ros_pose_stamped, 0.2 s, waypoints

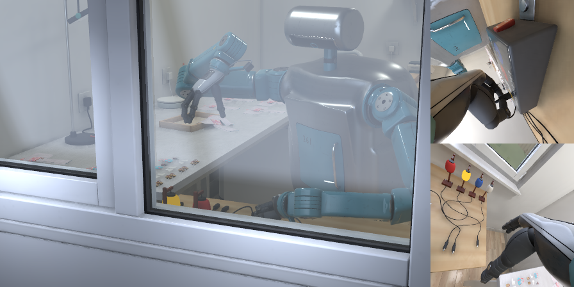R 420 -202 259, 0 0 -100, 100 0 0, 96, tips 15 -12 123, 21 106 124, 4 106 125. L 499 128 59, 59 -70 -41, 77 64 0, 0, tips 17 -37 105, 18 -57 107, 6 -45 63. Camera 1492 1546 703, -52 -82 -25, -84 54 -1
right_pose: {position: {x: 0.4200, y: -0.2019, z: 0.2586}, orientation: {x: -0.707, y: -0.707, z: 0.000, w: 0.000}}
right_gripper: {position: 0.0960}
right_thumb: {thumb_x: 0.0150, thumb_y: -0.0119, thumb_z: 0.1231}
right_index: {index_x: 0.0212, index_y: 0.1056, index_z: 0.1243}
right_middle: {middle_x: 0.0040, middle_y: 0.1061, middle_z: 0.1253}
left_pose: {position: {x: 0.4989, y: 0.1277, z: 0.0586}, orientation: {x: 0.355, y: 0.760, z: -0.230, w: 0.494}}
left_gripper: {position: 0.0000}
left_thumb: {thumb_x: 0.0169, thumb_y: -0.0367, thumb_z: 0.1049}
left_index: {index_x: 0.0185, index_y: -0.0572, index_z: 0.1073}
left_middle: {middle_x: 0.0064, middle_y: -0.0453, middle_z: 0.0626}

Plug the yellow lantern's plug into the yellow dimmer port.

right_pose: {position: {x: 0.4206, y: -0.2019, z: 0.2586}, orientation: {x: -0.707, y: -0.707, z: 0.000, w: 0.000}}
left_pose: {position: {x: 0.4997, y: 0.1286, z: 0.0519}, orientation: {x: 0.356, y: 0.759, z: -0.231, w: 0.493}}
left_thumb: {thumb_x: 0.0196, thumb_y: -0.0496, thumb_z: 0.0980}
left_index: {index_x: 0.0215, index_y: -0.0433, index_z: 0.0993}
left_middle: {middle_x: 0.0064, middle_y: -0.0453, middle_z: 0.0625}
